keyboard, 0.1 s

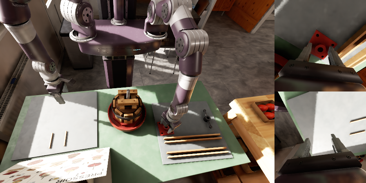R -353 630 421, 0 100 0, 10 0 -100, 70. L 233 727 305, 0 100 0, 53 0 -85, 56. Base. Camera 760, 7 80 60, 100 -9 0

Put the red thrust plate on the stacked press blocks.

L> x40
